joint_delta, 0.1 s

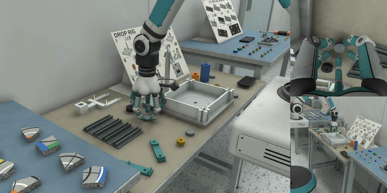R joints 0 33 115 -1 31 -53, 531 -1 27, 0 -1 -100, 60 80 -1, 45, tips 0 -31 147, 29 -9 146, 18 24 147, -18 25 146, -29 -10 146. Torso joints 625. Base. Camera 36 642 471, 56 -71 -42, -79 -62 0

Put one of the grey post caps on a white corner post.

R500513498500488501501t500500500i500500500m500500500r500500500l501500500 B500500500
